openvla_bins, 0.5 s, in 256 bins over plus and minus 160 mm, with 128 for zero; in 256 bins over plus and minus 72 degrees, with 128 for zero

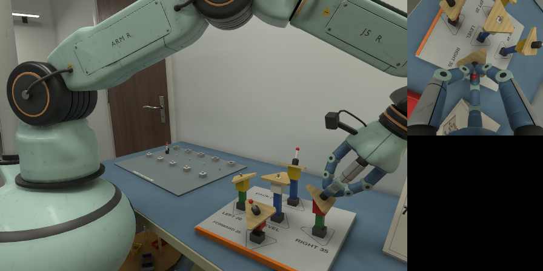R 248 100 507, -40 74 54, 64 -20 74, 3, tips 0 -11 147, 8 4 147, -8 4 147. Base. Camera 348, -4 -97 -23

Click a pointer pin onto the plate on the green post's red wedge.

126 127 130 125 129 126 0 128 129 127 127 127 127 129 128 126 128 128 128
